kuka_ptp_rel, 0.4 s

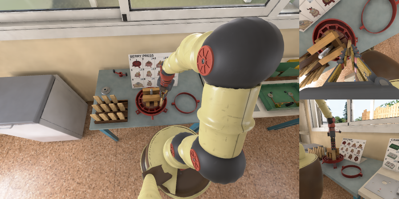R joints 13 -11 38 118 1 35 -145, 391 -80 974, 0 1 -100, -74 -67 -1, 10. Torso joints 234. Base. Camera 35 166 1707, 44 -18 -88, -38 -93 0

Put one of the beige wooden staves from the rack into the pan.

PTP_REL {A1 0.01, A2 -0.05, A3 0.00, A4 0.04, A5 0.01, A6 -0.02, A7 0.00}
GRIP(25.1)
